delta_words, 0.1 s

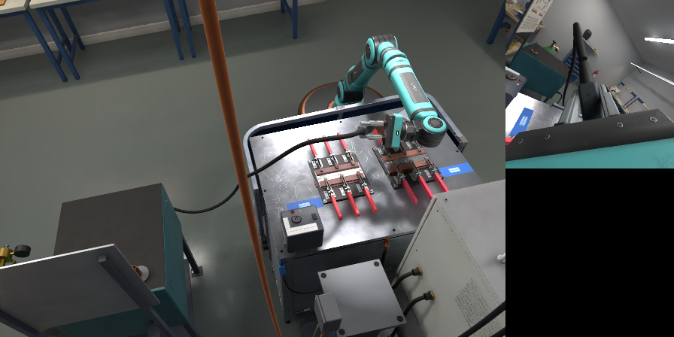R 296 955 922, -100 -5 8, 9 -83 55, 34. Base. Camera 1340, -7 77 63, 100 9 0

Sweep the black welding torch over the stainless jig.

R left 56 up 5 near 18 ccw 4 tipleft 2 close 34 B500500500
